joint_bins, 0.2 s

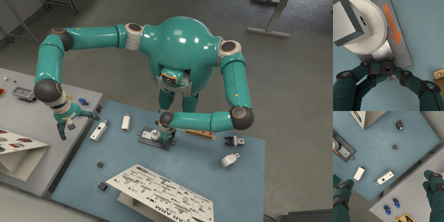R joints 117 73 -85 83 108 -94 77, 545 -292 302, 2 1 -100, 75 -66 1, 126, tips 0 -75 146, 12 74 147, -12 74 147. L joints 102 40 -96 109 -97 68 -115, 394 43 35, 0 1 -100, -89 45 1, 16, tips 0 17 145, 12 -21 146, -12 -10 144. Torso joints 445. Base. Camera 760 155 967, -50 -16 -85, -28 96 -1

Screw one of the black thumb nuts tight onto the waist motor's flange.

128 128 128 128 128 128 128 255 128 130 128 128 126 128 128 126 128 128 128 128 128 128 128 128 1 128 132 131 128 125 130 128 127 129 128 128 128 128
